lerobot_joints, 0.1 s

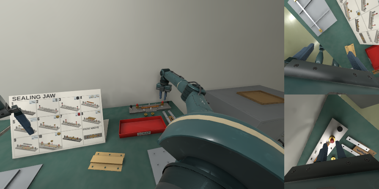R joints 70 74 -56 42 76 -96 50, 379 -709 926, -1 0 -100, -100 -10 1, 26. L joints 112 17 -92 80 -70 98 -116, 479 43 1088, 0 0 -100, 0 -100 0, 110. Torso joints 360. Base. Head -51 28. Camera 86 -71 1316, 55 -69 -47, -78 -63 0
{"right_j1.pos": 69.7, "right_j2.pos": 74.4, "right_j3.pos": -56.1, "right_j4.pos": 41.8, "right_j5.pos": 75.5, "right_j6.pos": -96.2, "right_j7.pos": 49.6, "right_grip.pos": 24, "left_j1.pos": 112.2, "left_j2.pos": 17.0, "left_j3.pos": -92.4, "left_j4.pos": 79.7, "left_j5.pos": -69.7, "left_j6.pos": 97.7, "left_j7.pos": -116.4, "left_grip.pos": 100, "t1.pos": 359.7, "forward.pos": 0.0, "left.pos": 0.0, "turn_left.pos": 0.0, "pan.pos": -51.3, "tilt.pos": 27.8}

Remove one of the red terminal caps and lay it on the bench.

{"right_j1.pos": 68.7, "right_j2.pos": 74.8, "right_j3.pos": -56.1, "right_j4.pos": 42.6, "right_j5.pos": 76.1, "right_j6.pos": -95.3, "right_j7.pos": 49.9, "right_grip.pos": 24, "left_j1.pos": 112.2, "left_j2.pos": 17.0, "left_j3.pos": -92.4, "left_j4.pos": 79.7, "left_j5.pos": -69.7, "left_j6.pos": 97.8, "left_j7.pos": -116.4, "left_grip.pos": 100, "t1.pos": 359.6, "forward.pos": -0.1, "left.pos": 0.1, "turn_left.pos": 0.0, "pan.pos": -51.2, "tilt.pos": 27.7}
